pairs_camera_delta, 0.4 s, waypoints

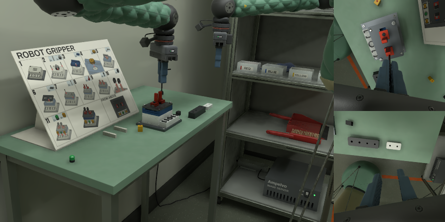R 196 -184 1315, -4 95 32, 17 -31 94, 30. L -16 -110 1182, -4 95 32, -51 -29 81, 3. Base. Camera 1224, 4 -95 -32

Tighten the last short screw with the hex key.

R: position x=+0 y=+0 z=+0 | L: position x=-1 y=+11 z=+4 grip=-3 | base forward=+0 left=+0 turn_left=+0.0
